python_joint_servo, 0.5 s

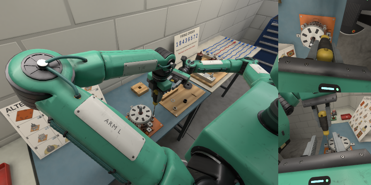R joints 67 58 -75 121 -20 41 96, 435 -64 238, -21 98 -5, 98 21 0, 42. L joints 124 26 -105 122 -64 77 -2, 411 51 237, 0 2 -100, -100 1 0, 31. Torso joints 637. Base. Camera 112 369 700, 57 -41 -71, -58 -82 1
right.servo_j([1.167, 1.019, -1.315, 2.116, -0.343, 0.722, 1.680])
right.gripper.move(0.042)
left.servo_j([2.161, 0.450, -1.835, 2.126, -1.112, 1.341, -0.035])
left.gripper.move(0.031)
torso.move(0.637)
base.move(0.000, 0.000, 0.000)

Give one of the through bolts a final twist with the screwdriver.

right.servo_j([1.169, 1.019, -1.314, 2.116, -0.343, 0.723, 1.682])
left.servo_j([2.054, 0.472, -1.729, 2.134, -1.187, 1.426, -0.815])
left.gripper.move(0.000)
torso.move(0.636)
